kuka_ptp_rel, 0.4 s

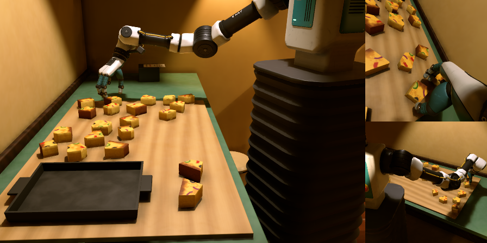R joints 35 42 58 61 -73 -48, 527 -524 65, 0 0 -100, 90 43 0, 62, tips 15 8 124, 24 85 125, 6 86 125, -10 40 66, -21 39 60. Torso joints 422. Base. Camera 764 782 439, -36 -86 -36, -92 38 1

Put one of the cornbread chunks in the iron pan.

PTP_REL {A1 0.08, A2 -0.94, A3 -2.16, A4 -0.57, A5 1.66, A6 -1.91}
GRIP(62.3)
